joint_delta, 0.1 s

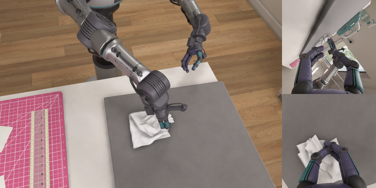R joints 102 33 40 30 -38 -62 48, 496 -348 893, 31 7 -95, 46 -89 8, 0, tips 0 8 91, 8 -4 94, -8 -5 94. L joints 73 1 103 47 132 34 -24, 466 -133 921, 23 -93 -29, 74 -3 67, 18, tips 0 15 96, 8 -14 97, -8 -14 97. Torso joints 274. Camera 583 -679 1510, -28 51 -82, 85 52 3

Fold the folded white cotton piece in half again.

R503497500493501491498525t500472505i500525503m500525503 Lt500500501i500500500m500500500
